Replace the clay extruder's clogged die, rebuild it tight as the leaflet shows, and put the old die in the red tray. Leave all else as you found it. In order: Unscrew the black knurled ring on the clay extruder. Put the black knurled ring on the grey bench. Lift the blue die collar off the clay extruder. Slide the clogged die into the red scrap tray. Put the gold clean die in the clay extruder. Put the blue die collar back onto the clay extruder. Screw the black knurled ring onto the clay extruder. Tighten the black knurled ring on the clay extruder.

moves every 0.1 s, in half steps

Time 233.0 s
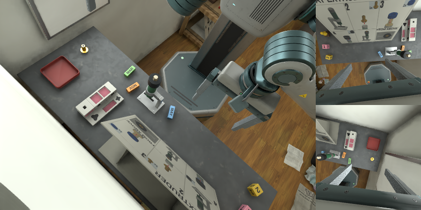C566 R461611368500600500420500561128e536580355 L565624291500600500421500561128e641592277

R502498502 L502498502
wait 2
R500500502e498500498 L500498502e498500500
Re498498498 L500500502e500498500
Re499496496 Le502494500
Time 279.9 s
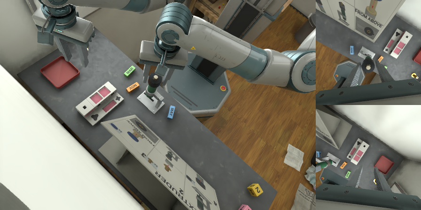C566 R462641333500600499405500530044e530601379 L526651326500600499401500517055e609590310

L504496499502638500500
L502496502502638500500
L502498502502636500500
L502498502500636500500e492464485
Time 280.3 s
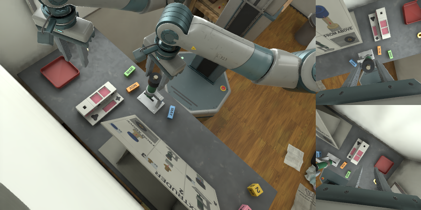C566 R462641333500600499405500530044e530601379 L526651326499600500435500576055e609584307

L504498501500636500500
L504496499500638500500
L504496499500638500500
L502496500500638500500
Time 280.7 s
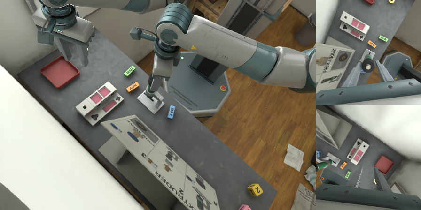C566 R462641333500600499405500530044e530601379 L526651326500600500519500598055e608578304

L502496502500636500500
L502498502500636500500e491472493
L502498502500636500500
L502498500500638500500
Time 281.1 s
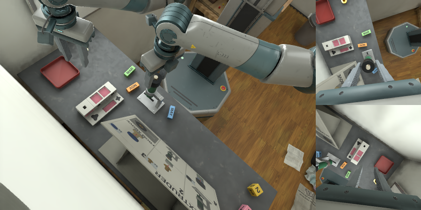C566 R462641333500600499405500530044e530601379 L526651326500600500583500555055e607574303

L502498500500638500500
L502498500500638500500
L502498502500636500500e493476497
L502498502500636500500
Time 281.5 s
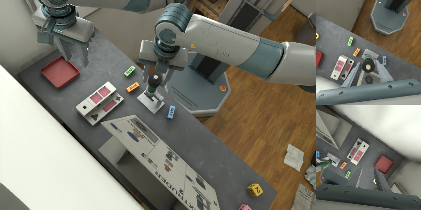C566 R462641333500600499405500530044e529601379 L526651326501600500598499479055e606570302

L502496502500636500500
L502496502502634500500
L504498501502630500500
L504498499500614500500
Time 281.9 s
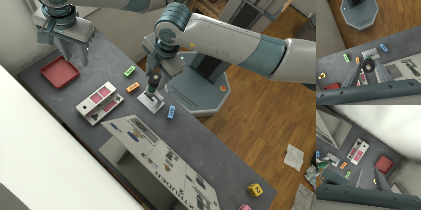C566 R462641333500600499405500530044e529601379 L525651326501600500562499422055e606567301

L502498500500596502500e496486499
L502498500500570500500
L502496502500546500500
L504498501500524500500
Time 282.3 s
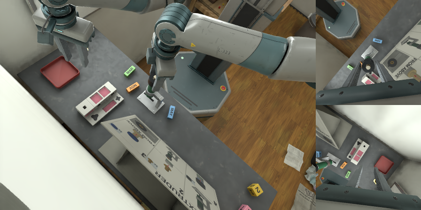C566 R462641333500600499405500530044e529601379 L525651326501600500510500401055e605565301

hold
hold
L502498500500500500475
hold
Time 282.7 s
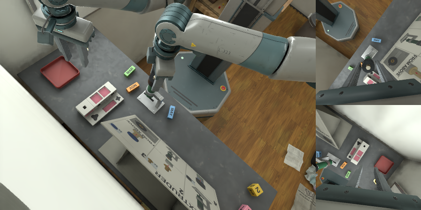C566 R462641333500600499405500530044e530601379 L525651326501600500506500400055e605565301

hold
hold
hold
L502498500500492500500
L502498500500480500500
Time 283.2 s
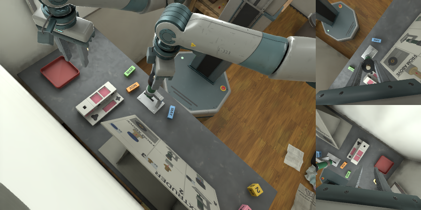C566 R462641333500600499405500530044e529601379 L525651326501600500507500400042e605565301

L502498500500460500500
L502498502500438500500
L502496502500416502500
L502496502500398502500
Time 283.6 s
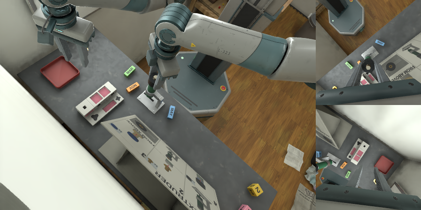C566 R462641333500600499405500530044e529601379 L525651326501600500536499407042e605566301

L502496502500388500500e503512504
L502496502500386500500
L502496502500384500500
L502494500500384500500
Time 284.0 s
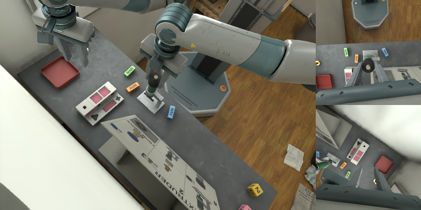C566 R462641333500600499405500530044e529601379 L526651326501600500585499448042e606568301

L502494500500384500500
L502494500500384500500
L502494502500384500500e501512506
L502494502500384500500
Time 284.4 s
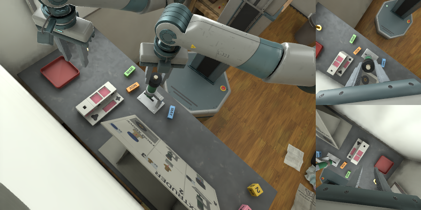C566 R462641333500600499405500530044e529601379 L526650326501600501600499504042e607572302

L502492502500384500500
L502492502500384500500
L502492502500384500500
L502492502500388500500
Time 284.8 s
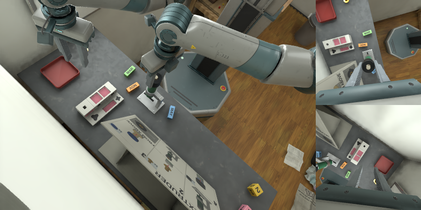C566 R462641333500600499405500530044e530601379 L526650326500600501569499572042e608575303

L502490500500396500500
L502490500500410500500e499510506
L502490500500434500500
L502490500500456500500
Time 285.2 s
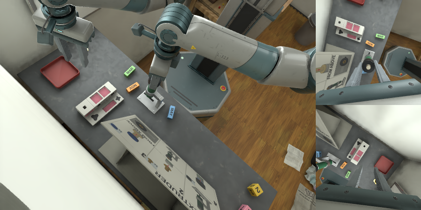C566 R462641333500600499405500530044e530601379 L526650326500600501526500596042e608578304

L502490500500476500500
hold
hold
hold
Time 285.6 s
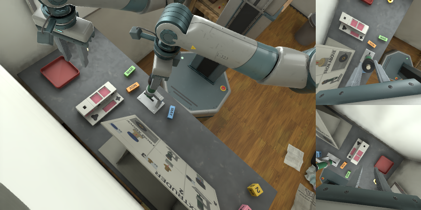C566 R462641333500600499405500530044e530601379 L526650326500600500511500599042e608578304

L504490499500490500500
L504490501500478500500
L504490501500454500500
L502492502500432500500
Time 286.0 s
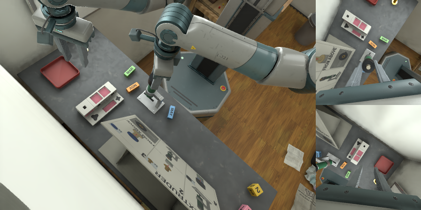C566 R462642333500600499405500530044e530601379 L526650326500600500504500600042e608579304

L502492502500408500500
L502492502500394500500
L502492502500386500500e500518512
L502492502500382500500
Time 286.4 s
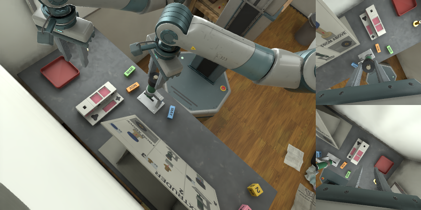C566 R462641333500600499405500530044e530601379 L526650326500600500446500584042e609583306

L502492502498380500500
L502490502498380500500
L502490502498380500500
L502490502500380500500e499524518
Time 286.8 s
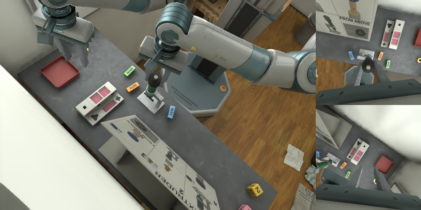C566 R462641333500600499405500530044e530601379 L526650326500600500405500530042e609588309

L502490502500380502500e499524518
L502490502500380502500e497524521
L502492502500380500500e496526525
L502492502500382500500e496526527
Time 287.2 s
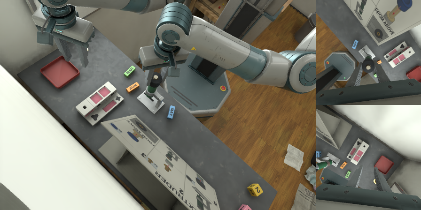C566 R462641333500600499405500530044e530601379 L525650326500600500408500462042e609593313

L502492502500390500500
L502492502500402500500
L502492502500426500500
L502492502500448500500
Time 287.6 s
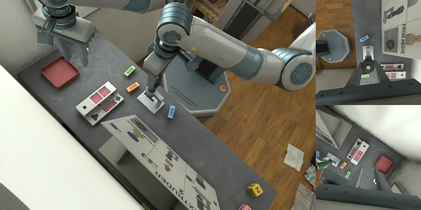C566 R462641333500600499405500530044e530601379 L525650326500600500440500420042e609597317

L502492502500472500500
hold
hold
hold
L502496502
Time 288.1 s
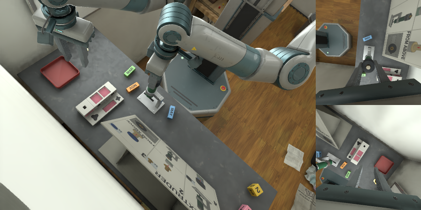C566 R462641333500600499405500530044e530601379 L525650326500600500455500411042e609598318

L502498502500500500514
L502500502500500500513
hold
hold
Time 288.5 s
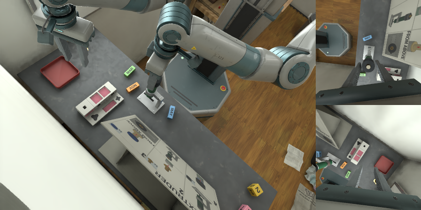C566 R462641333500600499405500530044e530601379 L525650326500600500455500411055e609598318

L504500499500502500500
L504498499500508500500
L504498499500520500500
L502496502500540500500
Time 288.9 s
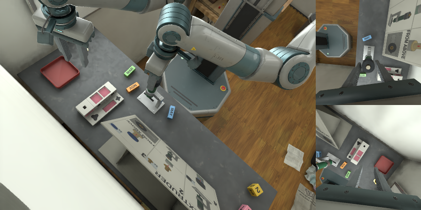C566 R462641333500600499405500530044e529601379 L525650326501600500451500413055e609598318

L502498502500562500500e499478480
L502498502500590500500
L504498499500610502500
L504496499500626502500
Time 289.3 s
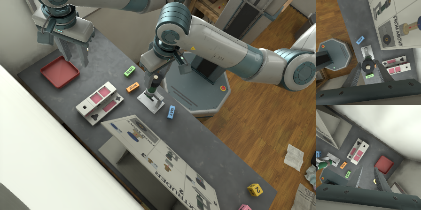C566 R462641333500600499405500530044e529601379 L525650326500600499418500443055e609594314

L504498499500632500500e499460470
L504498499500636500500
L504498499500636498500
L502498502502636500500
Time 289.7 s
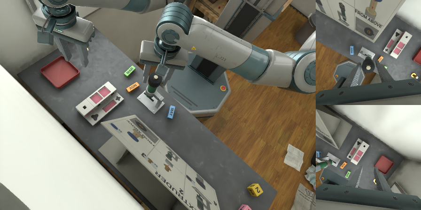C566 R462641333500600499405500530044e529601379 L525650326500600499400500507055e609588309

L502496502502636500500
L502498502502638500500e493462483
L502496500500638500500
L504498499500638500500
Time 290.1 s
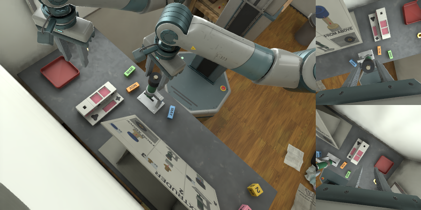C566 R462641333500600499405500530044e530601379 L526650326500600500443500582055e608583306

L504496499500636500500
L502498502500636500500
L502496502500636500500
L502498502500638500500e493470491
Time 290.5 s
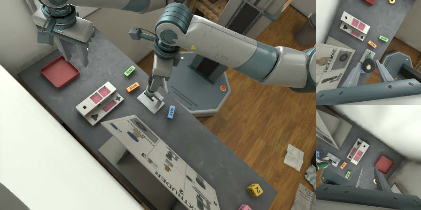C566 R462641333500600499405500530044e530601379 L526650326500600500519500598055e608578304

L502496502500638500500
L502498500500638500500
L502498502500636500500
L502498502500636500500
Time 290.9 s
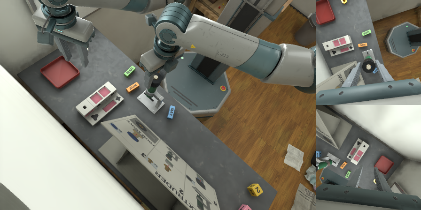C566 R462641333500600499405500530044e530601379 L526650326500600500584500555055e607573303

L502498502500636500500e493476497
L502496502500638500500
L502498502500638500500
L504498501500638500500
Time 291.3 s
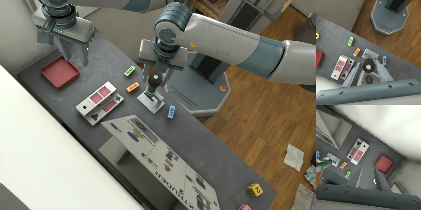C566 R462641333500600499405500530044e530601379 L525650326501600500598499478055e606570302

L504496499500636500500
L504496499500634500500e495480497
L504498499502628500500
L502498502502614500500
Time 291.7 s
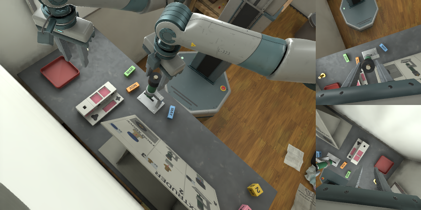C566 R462641333500600499405500530044e530601379 L525650326501600500554499416055e606566301

L502496500500596500500
L502496502500570500500
L504496499500546500500
L504498501500524500500
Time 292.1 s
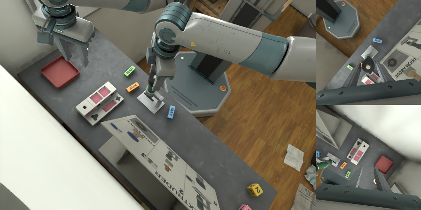C566 R462641333500600499405500530044e530601379 L525650326501600500510499401055e605565301

hold
hold
L502498500500500500475
hold
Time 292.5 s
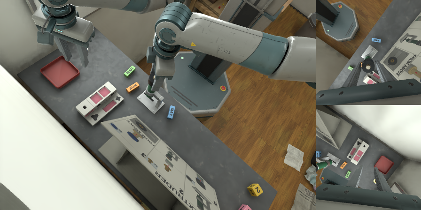C566 R462641333500600499405500530044e530601379 L525650326501600499506499400047e605565301

hold
hold
hold
L502498500500492502500
L502498500500480502500
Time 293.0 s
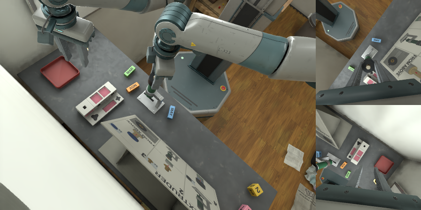C566 R462641333500600499405500530044e529601379 L525650326501600500506499400042e605565301

L502498502500460500500e500500502
L502498502500438500500
L502498502500416500500
L502496502500400502500
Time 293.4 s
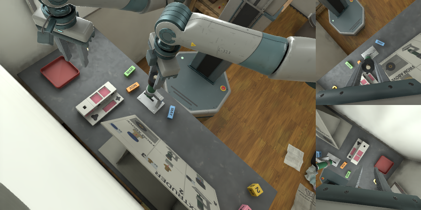C566 R462641333500600499405500530044e529601379 L525650326501600500530499405042e605565301

L502496500500390502500
L502496500500386502500
L500496500500384502500e499512504
L500496500500384500500
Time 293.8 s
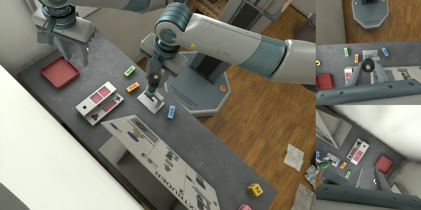C566 R462641333500600499405500530044e530601379 L526650326501600500585500448042e606568301

L500494502500384500500
L500494502500384502500
L500494502500384500500
L500492500500384500500
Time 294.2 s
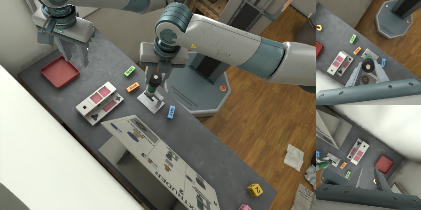C566 R462641333500600499405500530044e529601379 L526650326501600501599499513042e607571302

L500492502498384500500e499514508
L500492502498384500500e497512509
L500492500498384500500e497512509
L500494502500386500500e501516508
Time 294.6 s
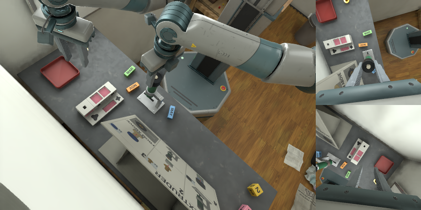C566 R462641333500600499405500530044e530601379 L526649326500600500575500566042e607573303

L502498502500398500500
L502498502500412502500
L502498502500434500500
L504498501500454500500
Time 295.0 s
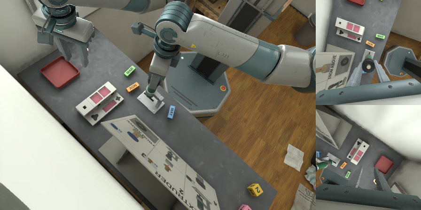C566 R462641333500600499405500530044e529601379 L526649326500600500522500597042e608576304

L502496502500476500500
L502498502
hold
hold
L504496501
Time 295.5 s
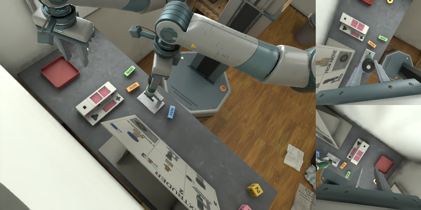C566 R462641333500600499405500530044e529601379 L526649326500600500512500599042e608577304

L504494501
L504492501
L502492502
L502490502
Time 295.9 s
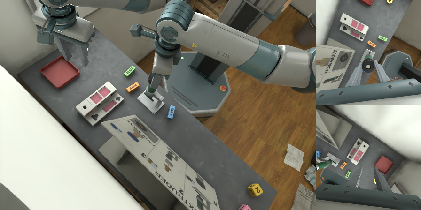C566 R462641333500600499405500530044e529601379 L526648326500600500512500599042e608577304

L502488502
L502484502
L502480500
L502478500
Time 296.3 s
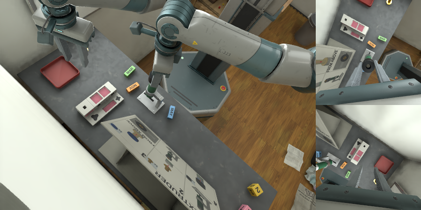C566 R462641333500600499405500530044e530601379 L526646326500600500512500599043e608576303

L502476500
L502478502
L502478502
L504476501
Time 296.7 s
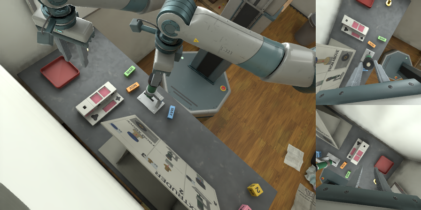C566 R462642333500600499405500530044e530601379 L526644326500600500512500599042e607575303

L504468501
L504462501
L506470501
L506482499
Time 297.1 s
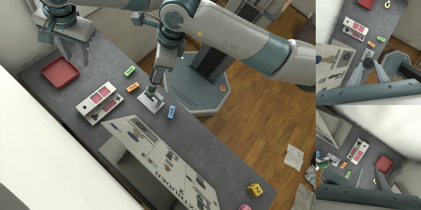C566 R463641334500600499405500530044e530601379 L526639326500600500512500599042e607572302

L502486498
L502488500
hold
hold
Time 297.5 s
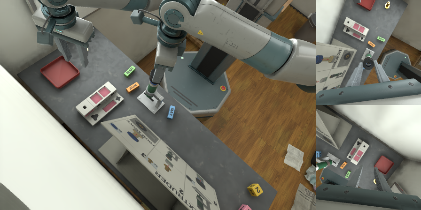C566 R462641333500600499405500530044e529601379 L526637326500600500512500599042e607571302

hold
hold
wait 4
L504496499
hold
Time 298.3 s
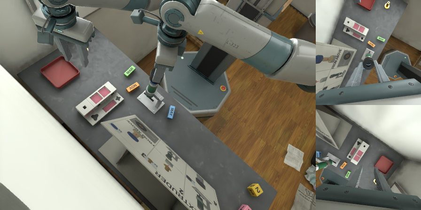C566 R462641333500600499405500530044e530601379 L526637326500600500512500599042e607571302

hold
L502498502
L502500502
L502502502
L502502502
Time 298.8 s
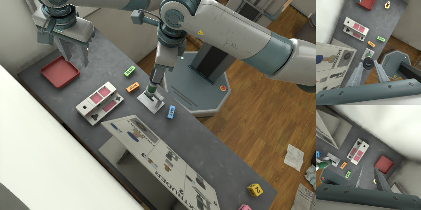C566 R462641333500600499405500530044e530601379 L526638326500600500512500599042e607571302

L502504502
L502508502
L502510502
L502512502
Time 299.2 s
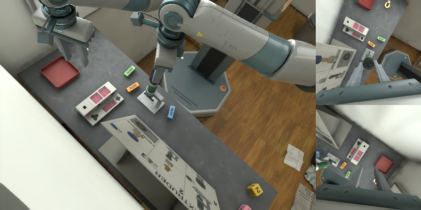C566 R462641333500600499405500530044e530601379 L526639326500600500512500599042e607572302

L502512502
L502512502
L502512500
L504512499
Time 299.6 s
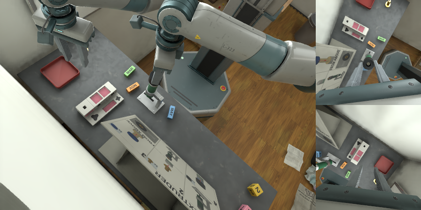C566 R462641333500600499405500530044e530601379 L525642326500600500512500599042e607574303

L504510499
L504510501
hold
L502504502
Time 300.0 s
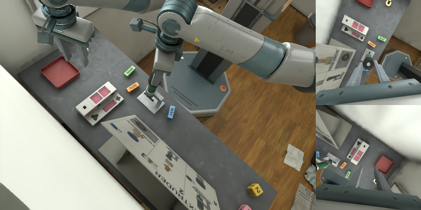C566 R462641333500600499405500530044e530601379 L526644326500600500512500599042e607575303

hold
hold
hold
hold
L504500499500498500514
